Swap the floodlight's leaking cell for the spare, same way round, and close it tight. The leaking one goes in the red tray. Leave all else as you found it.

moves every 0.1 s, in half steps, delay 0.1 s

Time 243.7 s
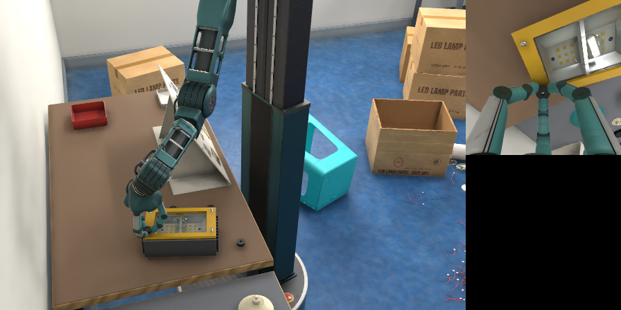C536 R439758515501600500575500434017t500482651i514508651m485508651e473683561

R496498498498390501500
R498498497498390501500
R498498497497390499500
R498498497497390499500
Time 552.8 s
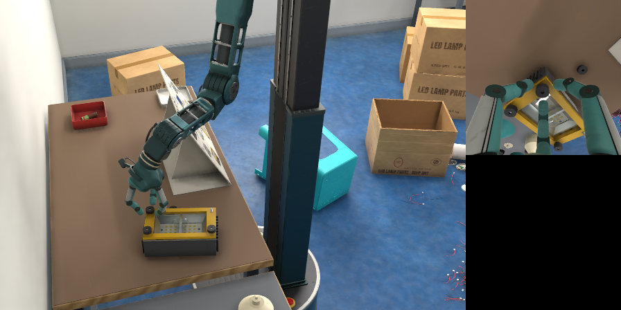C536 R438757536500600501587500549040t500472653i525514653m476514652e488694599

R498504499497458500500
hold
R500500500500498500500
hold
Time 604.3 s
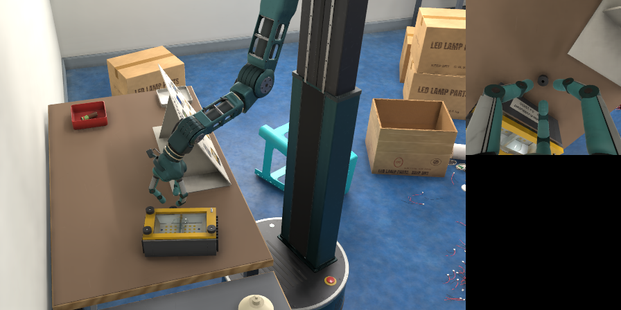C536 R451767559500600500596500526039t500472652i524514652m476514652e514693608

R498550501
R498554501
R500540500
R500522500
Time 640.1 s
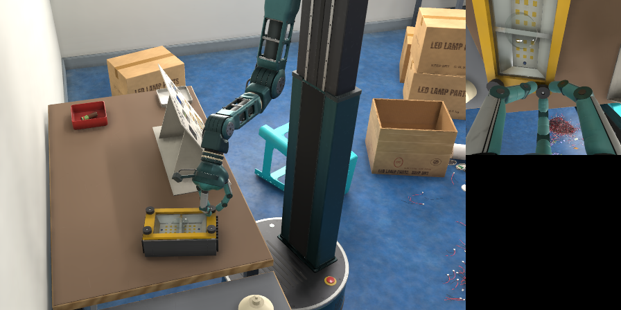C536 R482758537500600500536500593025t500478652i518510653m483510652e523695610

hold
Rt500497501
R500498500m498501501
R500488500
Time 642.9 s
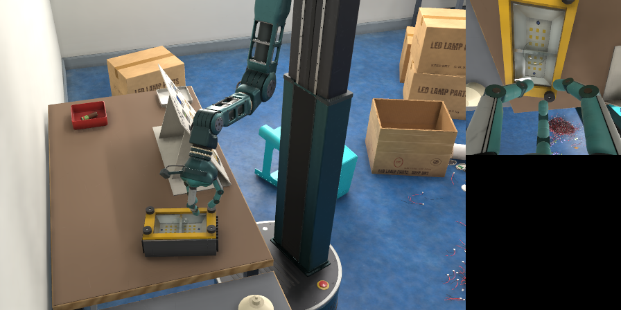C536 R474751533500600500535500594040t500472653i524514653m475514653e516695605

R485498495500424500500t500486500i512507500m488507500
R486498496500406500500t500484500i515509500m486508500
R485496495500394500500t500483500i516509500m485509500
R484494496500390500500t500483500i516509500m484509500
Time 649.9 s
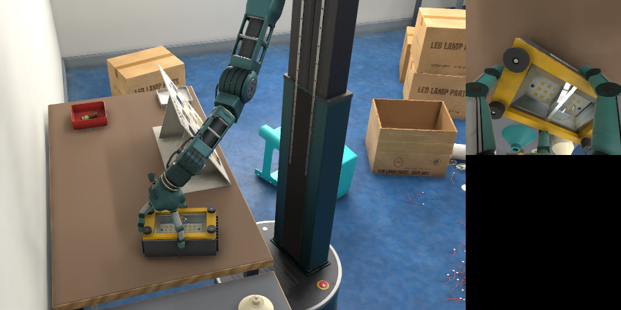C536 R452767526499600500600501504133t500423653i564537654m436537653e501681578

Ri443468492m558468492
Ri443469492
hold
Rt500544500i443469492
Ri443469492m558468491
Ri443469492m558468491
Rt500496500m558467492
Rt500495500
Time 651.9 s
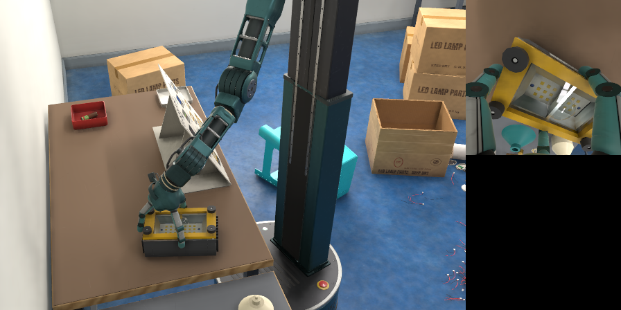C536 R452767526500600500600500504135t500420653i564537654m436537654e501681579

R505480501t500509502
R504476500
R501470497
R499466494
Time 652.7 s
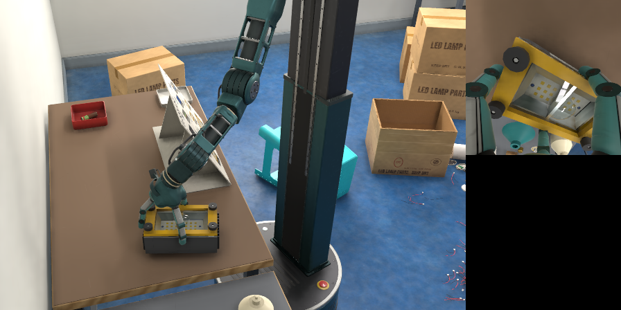C536 R453763526499600500600501504134t500421653i564537654m436537654e503684582

hold
R500486500500500496500
hold
R500486500499500494500
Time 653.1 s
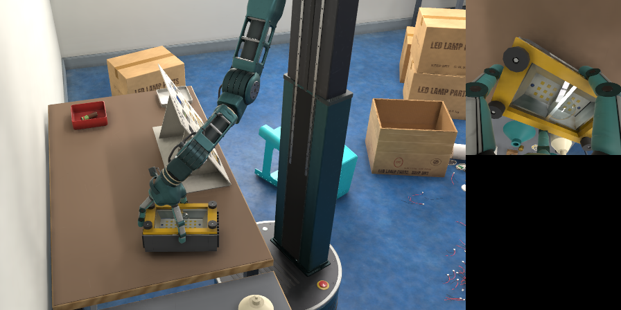C536 R453762526499600500600501504134t500421653i564537654m436537654e503684582

hold
hold
hold
hold
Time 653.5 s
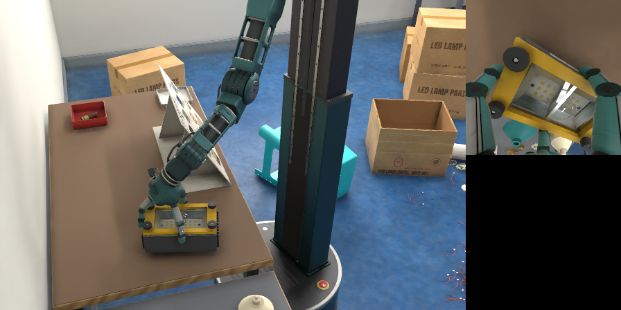C536 R453762526500600500600500504134t500421653i564537654m436537654e503684582

hold
hold
hold
R488486519501508495500
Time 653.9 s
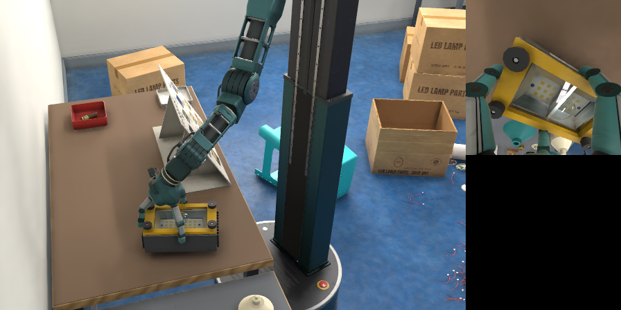C536 R453762526500600500600500504134t500421653i564537654m436537654e503684582

R471486538501516495500
R455486554500522496500
R451486559500524496500
R448486563500526496500
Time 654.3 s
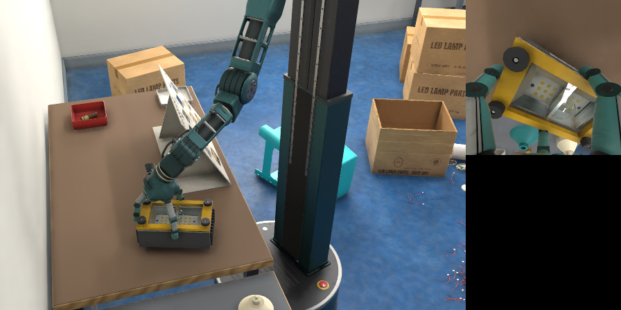C536 R447762532500600500600500494134t500421653i564537654m436537654e501684584

R450486561501526497500
R449486560501526497500
R449486560501526497500
R449486560500526496500
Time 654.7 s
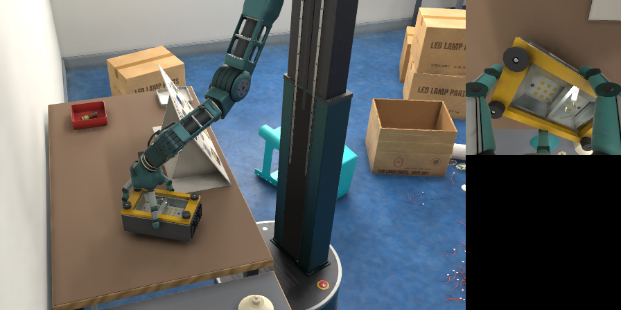C536 R436762545500600500597500476134t500421653i564537654m436537654e496684588

R450486562500526496500
R451486563500526496500
R455486566499526498500
R460486567499526498500
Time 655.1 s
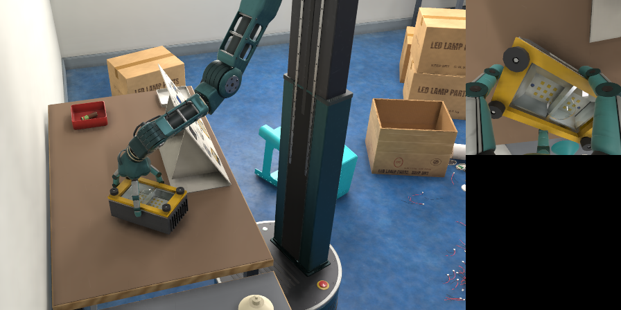C536 R425762557501600500591499458134t500421653i564537654m436537654e489682590

R464486570498526497500
R468486572500528496500
R468486572498528497500
R471486573499528498500
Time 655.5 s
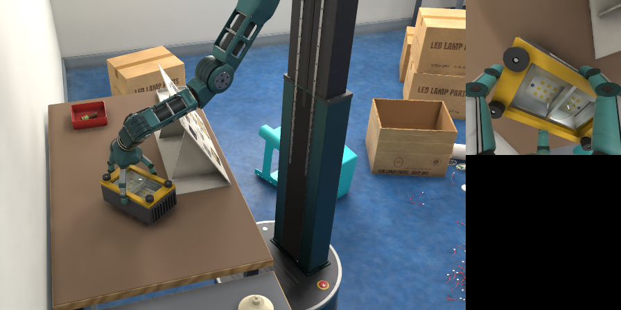C536 R417762572501600500581500441134t500421653i564537654m436537654e484681595

R473484573499528498500
R476484574498528497500
R477486576498526497500
R480486572498524497500
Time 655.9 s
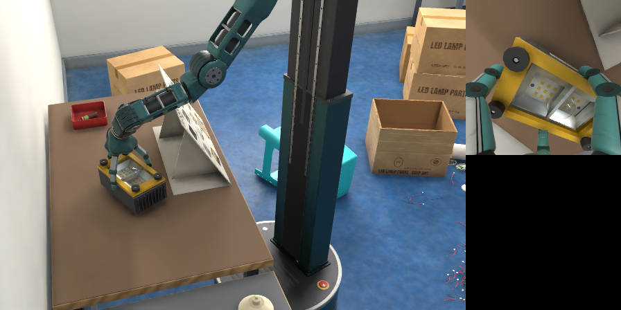C536 R411762587501600501567500426134t500421653i564537654m436537654e479679600

R486486571499522498500
R491486568497516499500
R500488567499512498500
R505486564498510497500
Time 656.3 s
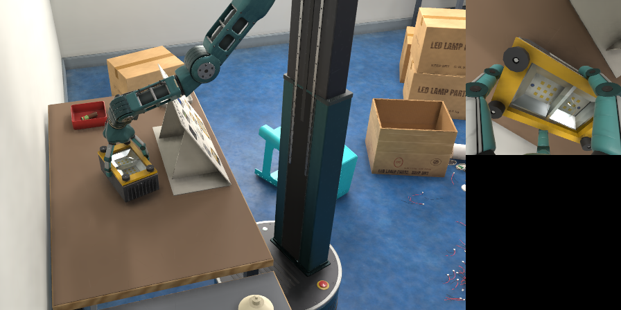C536 R407762602501600501555501416134t500421653i564537654m436537654e475679606

R506484561496508498500
R509486559497506499500
R510488557497506499500
R508496542
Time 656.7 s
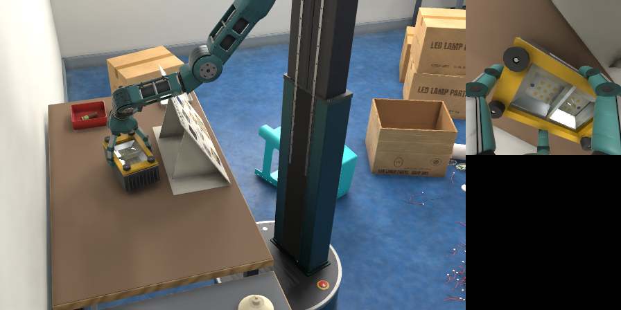C536 R408762615501600502549501413134t500421653i564537654m436537654e478682612

R501504522
R501508506496502498500
R501504502
hold
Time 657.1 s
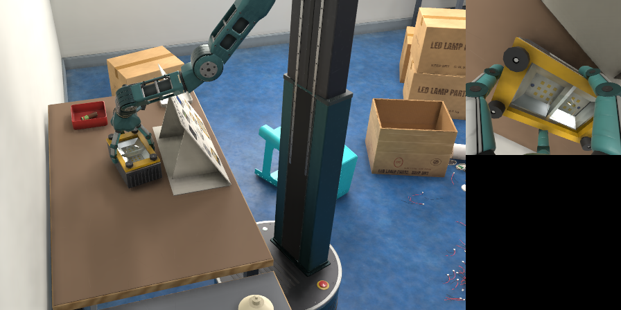C536 R409766621501600502548501412134t500421653i564537654m436537654e478682614

R502490499
hold
hold
R502492499
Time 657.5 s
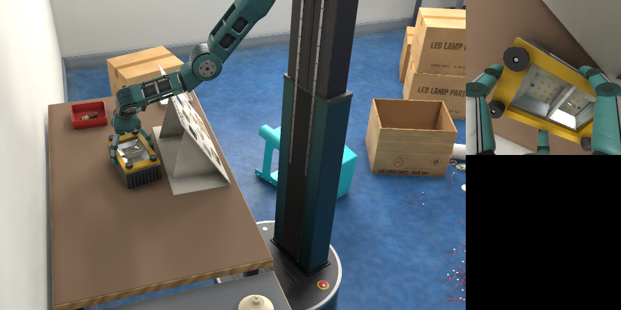C536 R409766621501600501547500412134t500421653i564537654m436537654e477682615

R502494499
hold
hold
R501506497499500503500t500500501i457475498m544474498
Rt500500501i485491503m515491503
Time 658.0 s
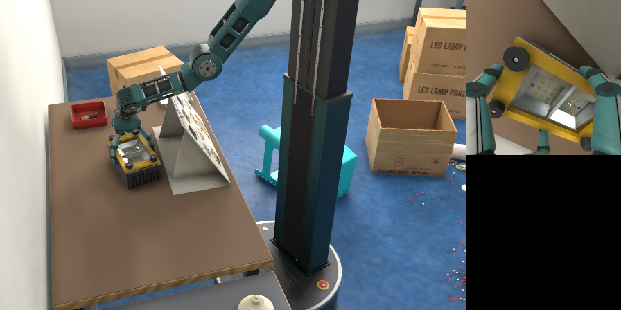C536 R409766621501600501547500412134t500421653i564537654m436537654e477682615

Rt500500499i500500501m499500500
Rt500500499i500500501m499501501
Rt500498500i500500501m498501501
R503504498t500497500i499499501m498501500
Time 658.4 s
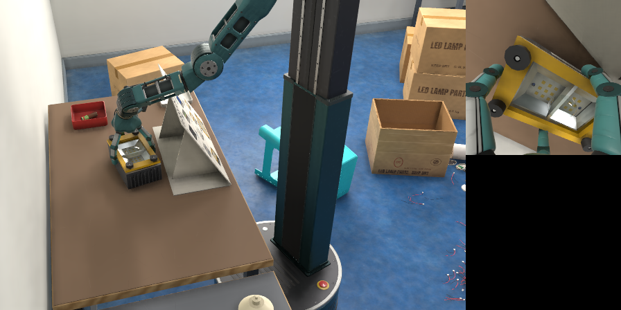C536 R409767621499600501548501412139t500420652i568539653m435538654e477682615

R505504497499502498500t500495500i500500501m496503500
Rt500497500i501501501m495503499
R504504500t500499500i502501500m495503499
R504504500t500501500
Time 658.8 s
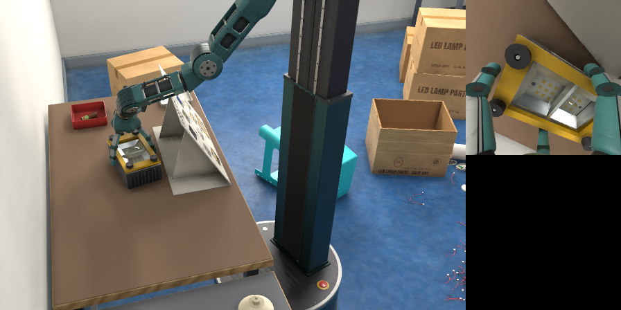C536 R409766621499600500548501412148t500414652i572542653m430540654e477681615

Rm498501499
Ri500500501
R504500500i499500500
R504488500i499500500
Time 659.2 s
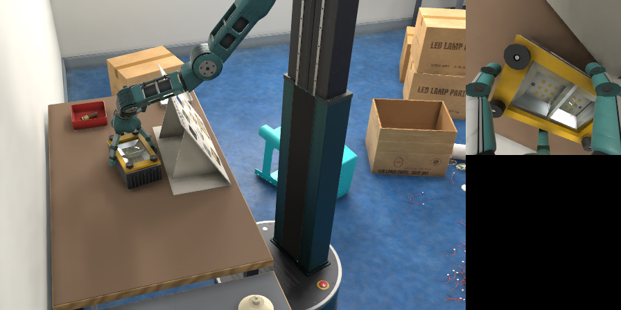C536 R409767621500600500547500412148t500416652i574543653m427542653e477682615

R502474499
R500466500
R500462500
R500448500
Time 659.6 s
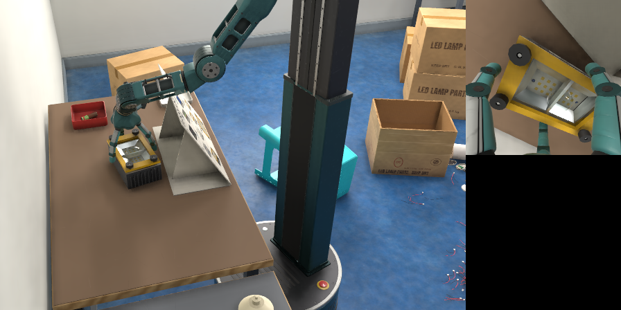C536 R409762621500600500547500412148t500416652i573542653m427542653e480683615

R498432501
R494416501
R487404501
R484396500
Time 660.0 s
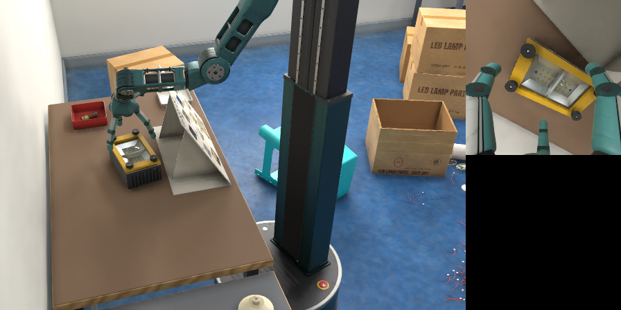C536 R409749621500600500547501412148t500416652i573542653m427542653e482685615

R481398499499500498500
R486418499
R491442501
R496470500
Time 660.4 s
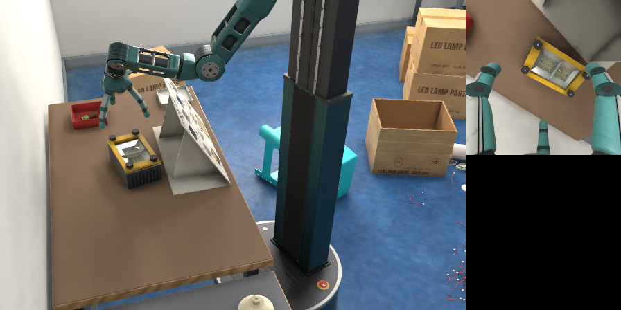C536 R405728621500600500547500412148t500416652i573542653m427542653e478683615

R497488499
R500498500
hold
hold
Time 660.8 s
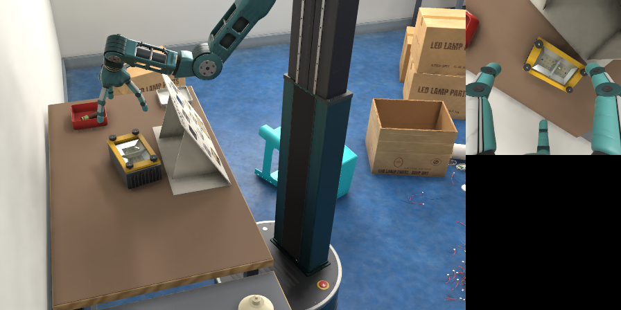C536 R405724621500600500547500412148t500416652i573542653m427542653e477682615

hold
hold
hold
hold
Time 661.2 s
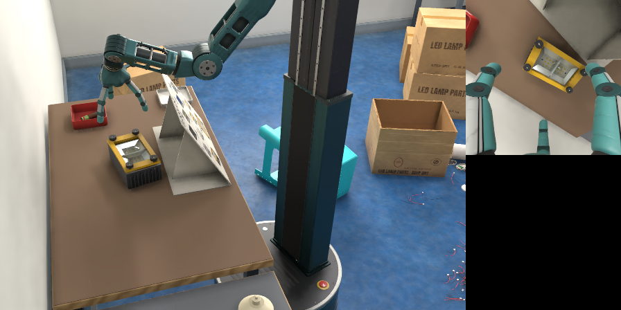C536 R405725621500600500547500412148t500416652i573542653m427542653e477682615

hold
hold
hold
hold
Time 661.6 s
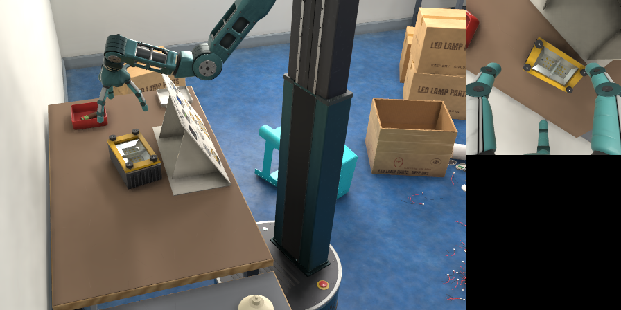C536 R405725621500600500547500412148t500416652i573542653m427542653e477682615

done
